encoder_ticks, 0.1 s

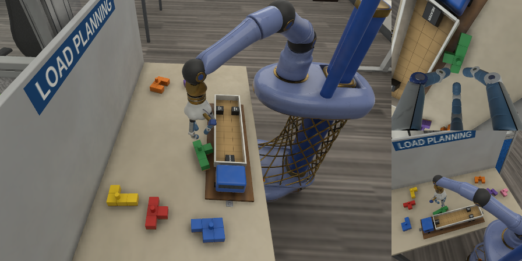R joints -54 52 -21 64 21 70 29, 471 410 136, -7 1 -100, 99 7 -7, 29, tips 0 -23 147, 19 11 146, -19 11 146. Torso joints 590. Base. Camera 452 1045 803, 4 -69 -72, -100 -6 1
1428,2640,1806,2775,2286,2850,2374,29,0,-23,147,19,11,146,-19,11,146,590,0,0,2048

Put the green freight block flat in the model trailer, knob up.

1478,2701,1846,2680,2289,2918,2287,30,0,-23,146,19,11,146,-20,11,146,590,0,0,2048
